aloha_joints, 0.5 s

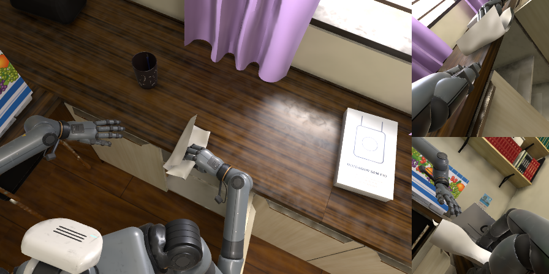R joints -36 15 38 132 110 -65 -63, 369 -339 777, 57 47 -67, 57 36 74, 13, tips 17 30 124, 25 59 125, 6 60 125, -14 59 121. L joints 74 51 -76 102 112 -38 -46, 541 -44 775, 9 -21 -97, 9 98 -20, 28, tips 58 -103 74, 33 -142 96, 6 -153 101, -22 -144 97. Torso joints 491. Camera -48 -201 1883, 39 -19 -90, -33 -94 5
[1.283, 0.884, -1.324, 1.783, 1.958, -0.669, -0.800, 0.29, 0.058, -0.103, 0.074, 0.033, -0.142, 0.096, 0.006, -0.153, 0.101, -0.022, -0.144, 0.097, -0.629, 0.261, 0.656, 2.304, 1.927, -1.141, -1.107, 0.14, 0.017, 0.030, 0.124, 0.025, 0.059, 0.125, 0.006, 0.060, 0.125, -0.014, 0.059, 0.121, 0.491]

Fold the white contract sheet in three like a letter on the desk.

[1.283, 0.883, -1.324, 1.783, 1.958, -0.669, -0.800, 0.29, 0.058, -0.103, 0.073, 0.033, -0.142, 0.096, 0.006, -0.153, 0.102, -0.022, -0.144, 0.097, -0.627, 0.263, 0.657, 2.327, 1.919, -1.130, -1.095, 0.00, 0.017, 0.039, 0.124, 0.023, 0.047, 0.124, 0.006, 0.049, 0.125, -0.013, 0.049, 0.121, 0.491]
